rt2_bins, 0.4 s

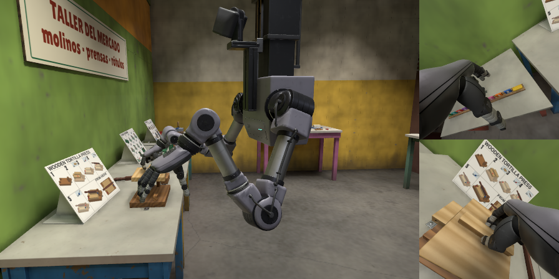R 510 -431 168, 5 -1 -100, 100 -8 5, 19, tips 16 31 124, 22 65 126, 5 65 125, -12 43 55, -28 40 51. L 464 308 302, 4 -1 -100, -100 0 -4, 96, tips 15 12 123, 26 -106 124, 5 -106 125, -16 -106 122, -40 -102 103. Base. Camera 491 1005 566, -21 -96 -17, -98 22 -1

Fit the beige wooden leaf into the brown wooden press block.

0 130 127 88 130 119 120 244 128 128 128 128 128 128 128 128 128 128 128 128 128 128 128 128 128 128 128 128 128 0 128 128 128 128 128 128 128 128 128 128 128 128 128 128 128 128 128 128
